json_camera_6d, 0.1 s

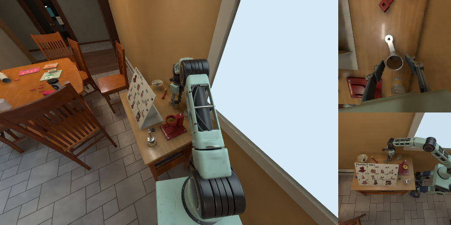R 60 -86 931, 0 68 74, 68 -54 50, 71. Base. Head -8 48. Camera 699, 0 -67 -74
{"arm": {"position": [0.060, -0.086, 0.931], "rotation": [-0.737, -0.498, 0.457, 0.676, -0.545, 0.496], "gripper": 0.071}, "base": [0.000, 0.000, 0.000], "head": [-0.134, 0.835]}

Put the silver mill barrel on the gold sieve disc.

{"arm": {"position": [0.059, -0.077, 0.941], "rotation": [-0.737, -0.502, 0.453, 0.676, -0.549, 0.492], "gripper": 0.068}, "base": [0.000, 0.000, 0.000], "head": [-0.134, 0.835]}
